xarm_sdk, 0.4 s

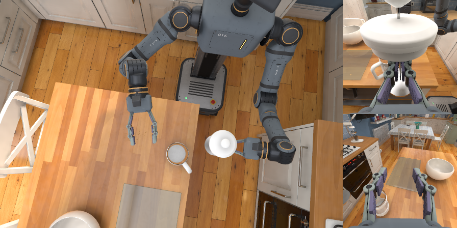R 595 -270 1337, 93 24 -26, 25 -97 0, 58. L 564 8 1209, 2 -97 -26, -100 -2 0, 4. Camera 625 -173 2062, -17 -3 -98, -16 99 0
right.set_servo_cartesian([594.9, -269.9, 1336.6, 179.4, -75.0, 15.2])
right.set_gripper_position(466)
left.set_servo_cartesian([564.3, 8.4, 1208.8, 179.3, -75.0, -88.2])
left.set_gripper_position(29)

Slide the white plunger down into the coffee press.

right.set_servo_cartesian([594.8, -269.9, 1336.7, 179.2, -75.0, 15.4])
left.set_servo_cartesian([575.6, -0.4, 1215.9, 179.8, -75.1, -88.5])
left.set_gripper_position(0)
